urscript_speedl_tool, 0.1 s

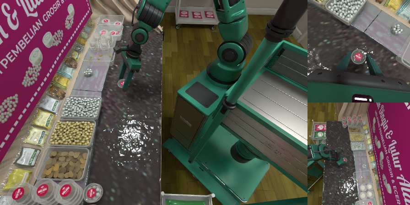R -156 657 569, -37 91 -17, -41 0 91, 59. Camera 711, 1 83 56, 100 -1 0

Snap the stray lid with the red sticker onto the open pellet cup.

speedl(in_tool([0.120, 0.185, -0.056, -0.08, 0.00, 0.19]), a=5)
rq_move(146)
